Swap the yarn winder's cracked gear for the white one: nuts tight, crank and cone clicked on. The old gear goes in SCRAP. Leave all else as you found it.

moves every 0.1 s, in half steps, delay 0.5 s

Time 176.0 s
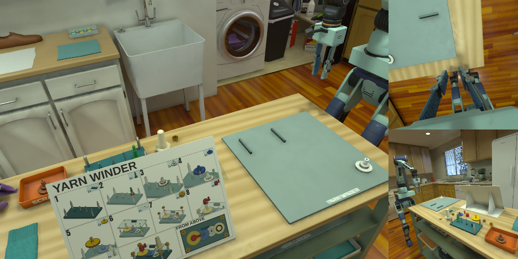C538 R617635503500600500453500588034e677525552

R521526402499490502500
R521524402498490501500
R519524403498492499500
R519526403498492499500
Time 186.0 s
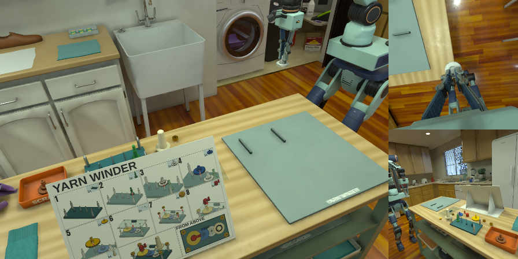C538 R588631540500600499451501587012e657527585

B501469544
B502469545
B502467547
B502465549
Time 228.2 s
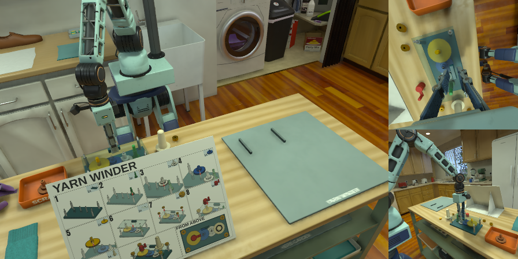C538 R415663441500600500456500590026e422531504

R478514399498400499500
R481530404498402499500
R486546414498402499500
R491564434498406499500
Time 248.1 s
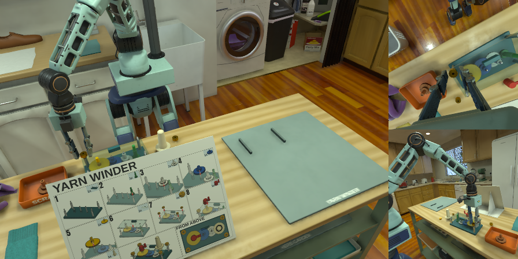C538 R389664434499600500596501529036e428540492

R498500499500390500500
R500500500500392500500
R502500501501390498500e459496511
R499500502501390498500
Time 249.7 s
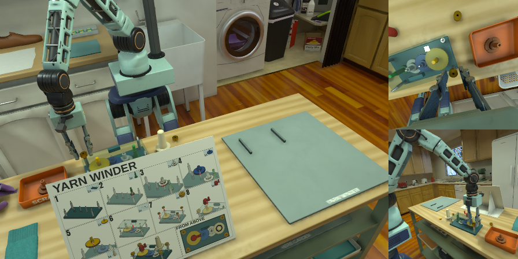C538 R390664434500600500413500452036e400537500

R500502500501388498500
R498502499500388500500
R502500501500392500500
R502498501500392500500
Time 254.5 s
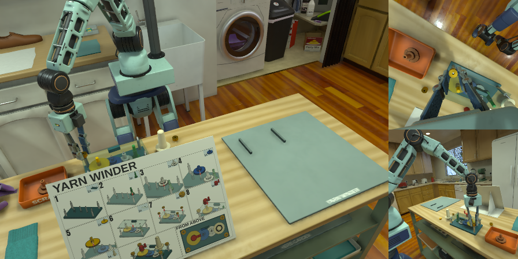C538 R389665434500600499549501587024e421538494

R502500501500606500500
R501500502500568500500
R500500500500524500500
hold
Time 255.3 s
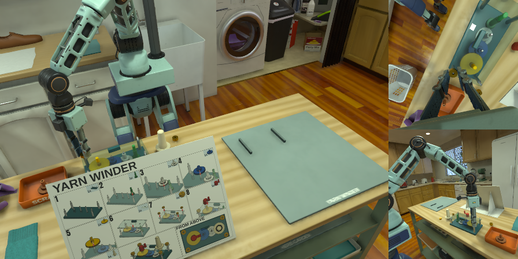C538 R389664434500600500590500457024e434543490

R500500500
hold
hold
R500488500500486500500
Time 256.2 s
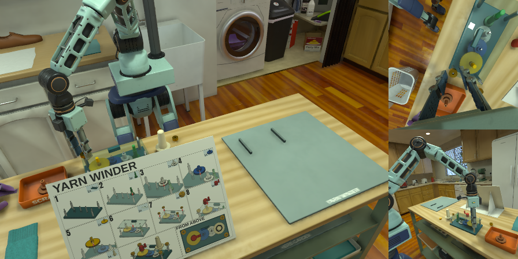C538 R389664434500600500589500454038e434543490

R583488538500398500500
R584494540502396501500
R582496540502400501500
R586498539502398499500
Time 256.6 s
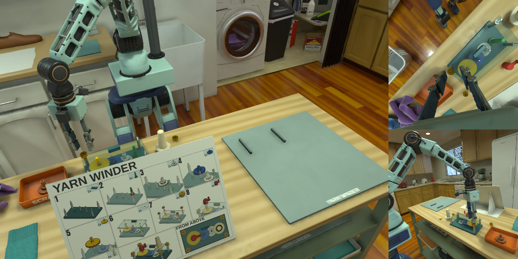C538 R393655436500600500600500498042e432536498

R584500540501400498500
R582502540501400498500
R580500539502400499500
R581500537502400499500
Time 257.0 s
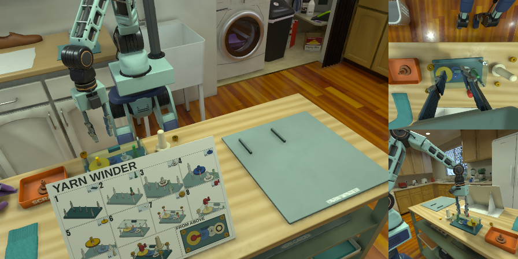C538 R410651444499600499573501568042e433528511

R580502539501400498500
R580502539500400500500
R582506540500400500500
R580514541502398499500
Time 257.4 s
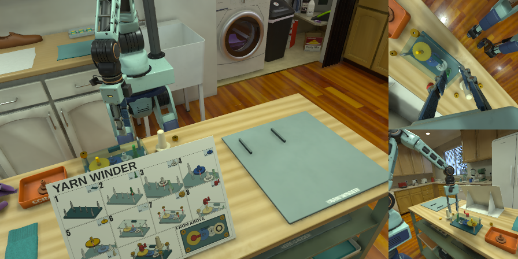C538 R429651453500600499503501600042e432524520

R574530537502398499500
R567550533501398498500
R551568526501400498500
R531576516501404498500
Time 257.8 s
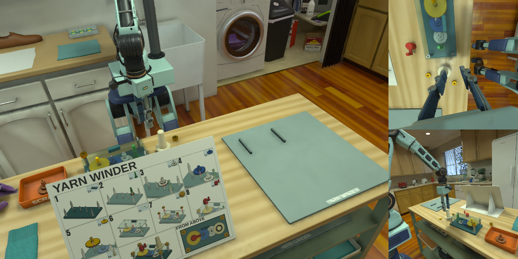C538 R447651461500600499432500574042e433522525

R515568507501426498500
R506548502501460498500
R501530502500482500500
R500516500
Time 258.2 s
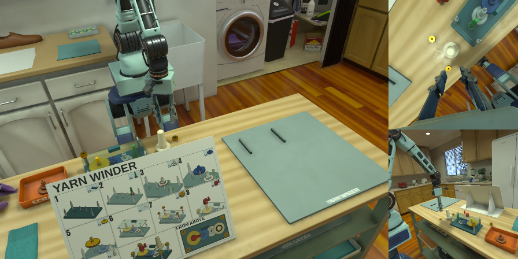C538 R463658469500600500400500505042e437524523

R500508500
hold
hold
R501512498
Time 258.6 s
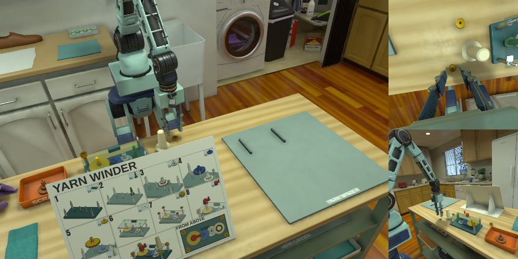C538 R468672471500600501412500452042e441529512

R501526498
R500528500
R500520500
R499510502
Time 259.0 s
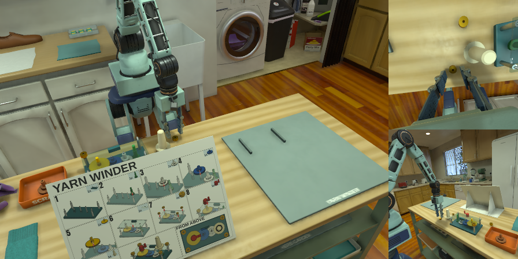C538 R468674471500600500413500450042e442530511

R500504500
hold
R500500500500500500475
hold
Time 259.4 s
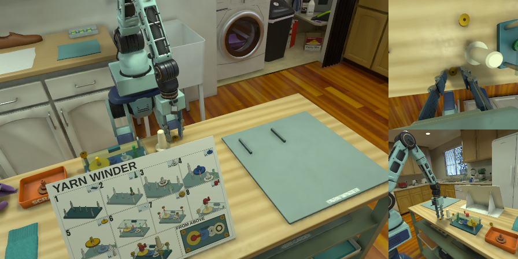C538 R468679471500600501413500450042e444532508

hold
hold
hold
hold
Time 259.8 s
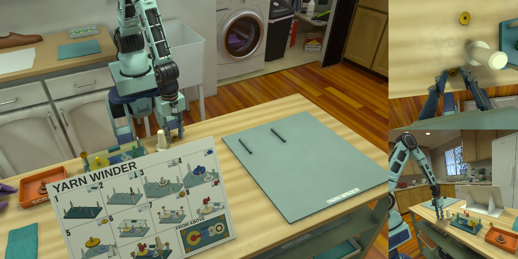C538 R468680471500600500413500450042e445533507

R500498500
R500484500500500500490
R501472498
R500470500
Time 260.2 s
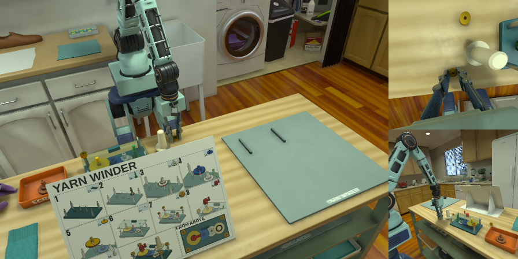C538 R468680471500600501413500450024e444533507

R500476500
R499486502
hold
hold
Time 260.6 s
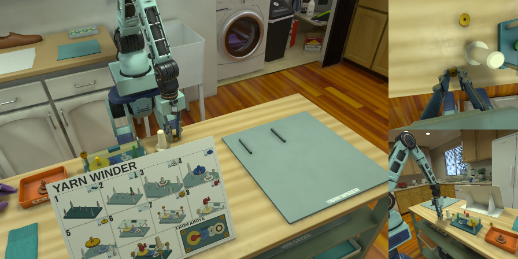C538 R468678471500600500413500450024e444532508

hold
R498478499500466500500
R497456497501430498500
R490442497501410498500
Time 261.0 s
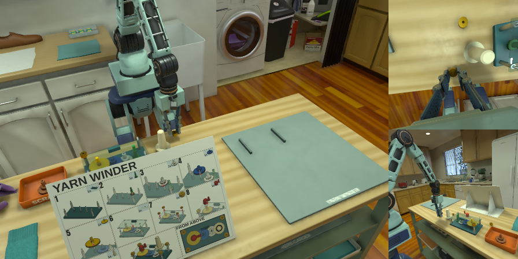C538 R468673471500600500413500450023e442530511

R483438493500398500500
R474438490500392500500
R465446485500392500500
R454456480500390500500
R446470477500392500500
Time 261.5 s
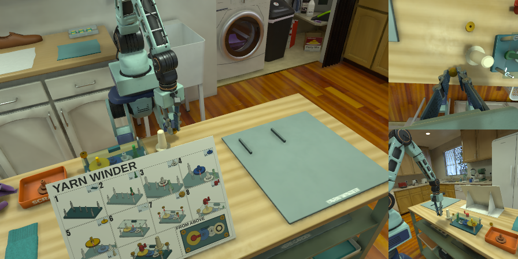C538 R468669471500600500429501430023e438528514

R444484472500392500500
R440492471499394502500
R438500469499392502500
R438506471500390500500
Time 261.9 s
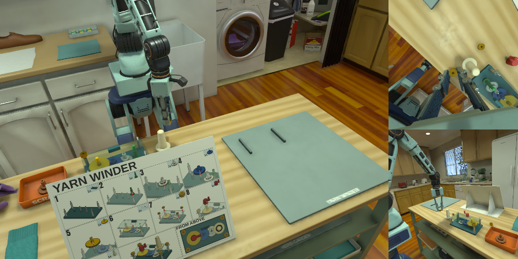C538 R462656469501600500500500400023e428523521

R442512472500392500500e459510477
R447520474500396500500e456512472
R463528483498416499500e461514471
R481532492498440499500e463516472
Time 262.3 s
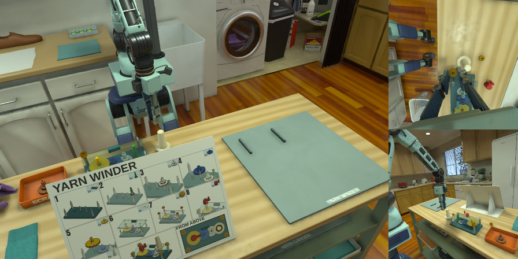C538 R450651463500600500573500432023e422522523

R492524498499468502500e473514479
R499514498499488502500e483510487
hold
R500500500
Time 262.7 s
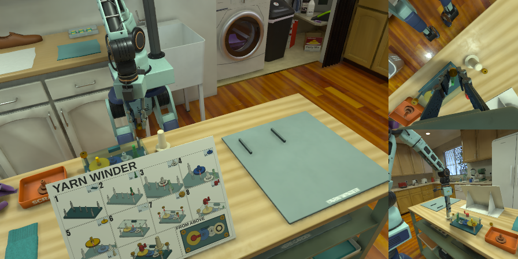C538 R437654457500600501600500506023e413525517

hold
hold
R500504500
R500510500e490506491
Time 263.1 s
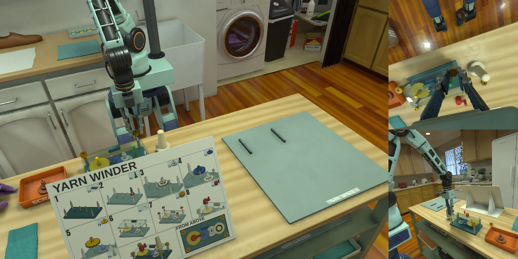C538 R434659456499600500594500534023e407528512

R500516500e485510487
R502516501e487510488
R502510501
hold
hold
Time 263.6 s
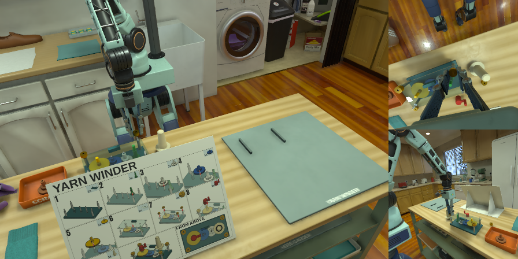C538 R434659456499600500594501534023e407528512

hold
R500508500
R500516500500508500500e490508486
R500512500500546500500e497504491
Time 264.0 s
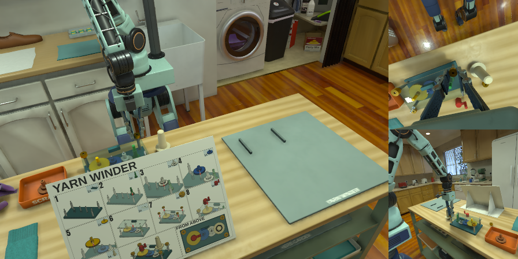C538 R434662456499600500594501534023e404530509

R502508501500588500500
R502508501500608500500
R502508501500610500500
R502508501500612500500
R502508501500610500500
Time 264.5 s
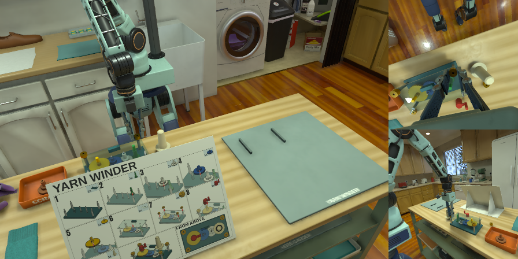C538 R434663456499600500595501532023e403530508

R502508501500614500500
R504506501500612500500
R504506499500612500500
R504506499500612500500
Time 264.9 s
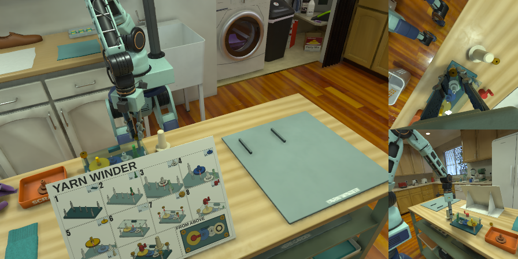C538 R434664456500600500592501460023e409529509

R502506499500610500500
R502506499500612500500
R502506499500614500500
R503506497500612500500
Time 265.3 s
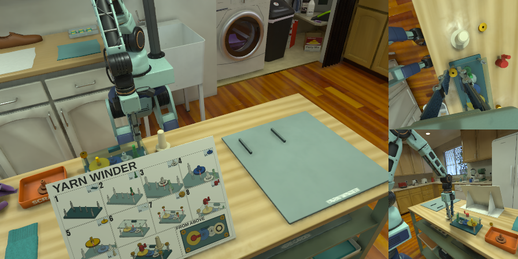C538 R434664456500600500532501405023e415527510

R503506497500612500500
R503506497500612500500
R503506497500612500500
R503506497500612500500
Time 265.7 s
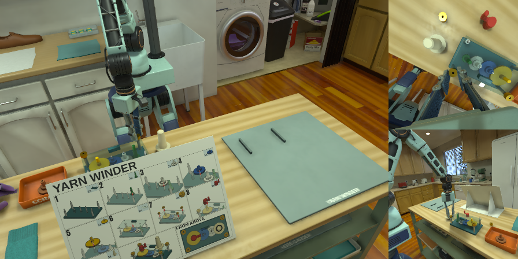C538 R434664456500600501451501413023e421527511

R501506496500612500500
R501506496499610502500
R501506496499612502500
R499506498500614500500
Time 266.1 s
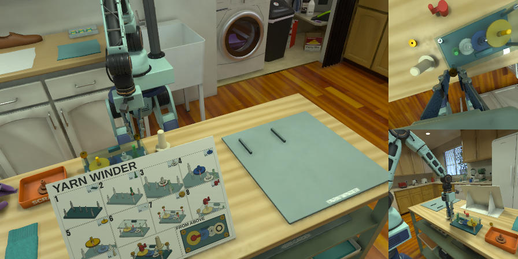C538 R434664456500600501402501478023e426527512

R499506498500610500500
R499506498499612502500
R499506498499612502500
R499506498499614502500
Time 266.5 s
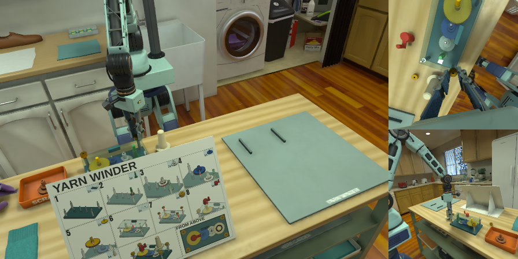C538 R435664456500600500418500557023e431527513

R498506499499612502500
R498506499500610500500
R498506499500612500500
R498506499500612500500
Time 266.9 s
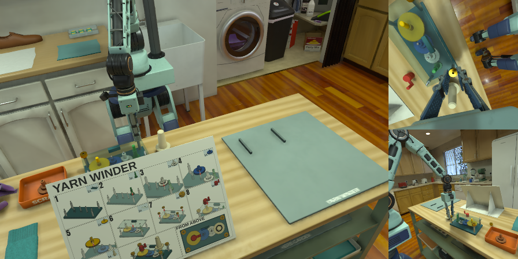C538 R435664456500600500488500599023e437527513

R500506500502612501500
R500506500502604501500
R500506500502568501500
hold
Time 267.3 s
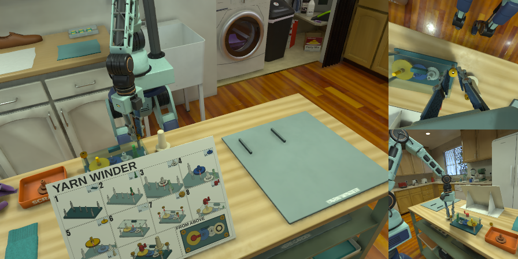C538 R435664456500600500566500575023e443528514

hold
hold
R502506501499500502515
R502506501499500502512
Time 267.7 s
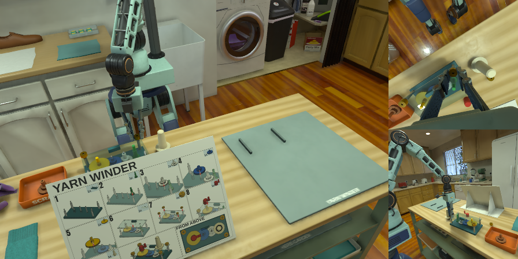C538 R434664456500600500600500504023e451531515

R500504500
hold
R500498500501476498500
R502500501501432498500
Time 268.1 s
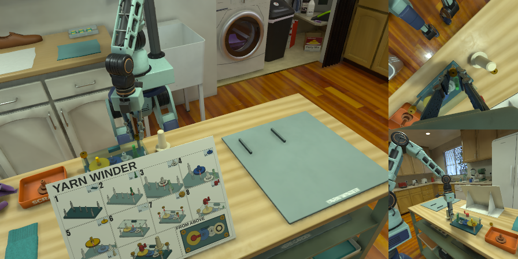C538 R434664456500600500600500493023e452531514

R500500500500400500500
R499500502500390500500
R500500500500390500500
R500500500500390500500
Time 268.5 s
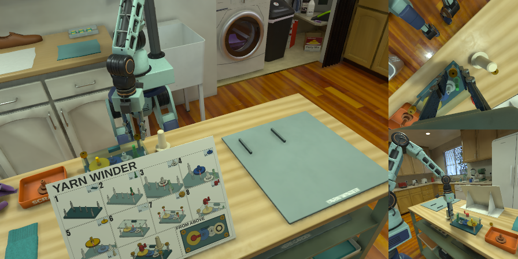C538 R434664456499600500600501495036e452531514

R500500500500390500500
R500500500500390500500
R500500500501390498500
R500500500501388498500
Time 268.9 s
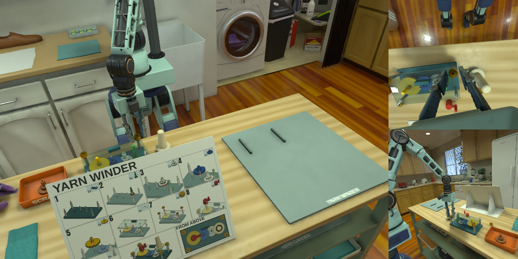C538 R434664456500600500577500564036e446529514

R500500500500388500500
R500500500500390500500
R500500500500390500500
R501500498500390500500
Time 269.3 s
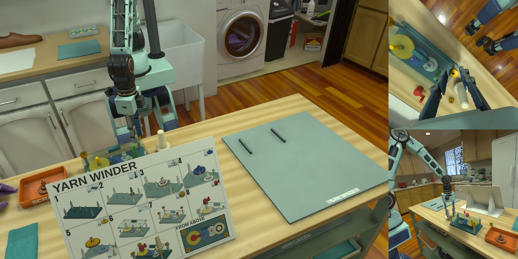C538 R435665456499600500505500600036e440528513

R500500500500388500500
R500500500501390498500
R500500500501390498500
R498500499500392500500
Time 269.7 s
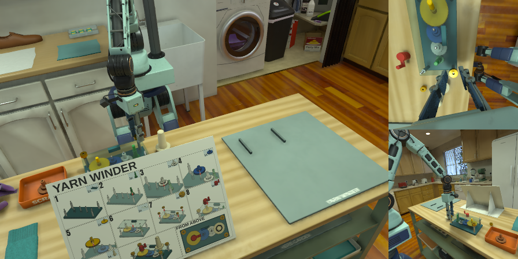C538 R434664456500600500429500570036e434527512

R498500499500390500500
R499500502500388500500
R499500502500390500500
R500500500500390500500
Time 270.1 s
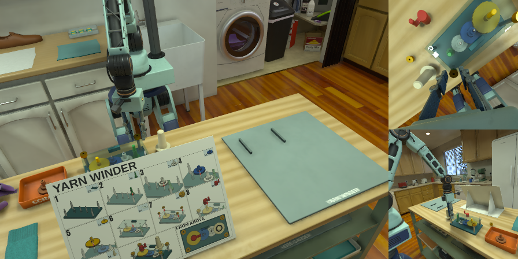C538 R435664456501600500400501494036e428527512

R500500500500390500500
R500500500500390500500
R500500500500390500500
R500502500500390500500
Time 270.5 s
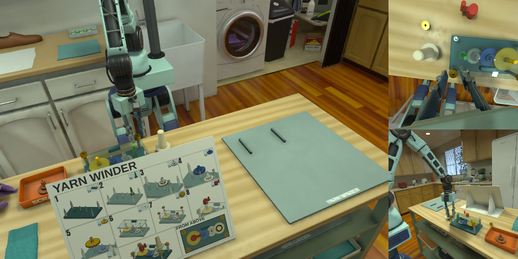C538 R435664456500600500438501421036e423527511

R500502500500390500500
R500500500500390500500
R500500500500390500500
R500500500501390498500
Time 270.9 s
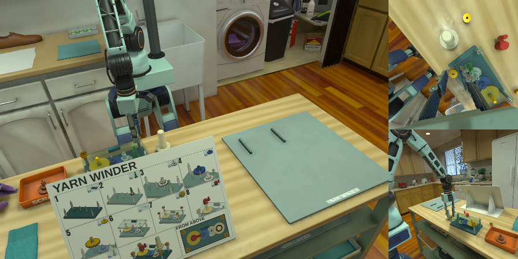C538 R435664456500600501516501401036e418527510

R500500500501390498500
R500500500500390500500
R502502501500414500500e461514492
R501500498500460500500
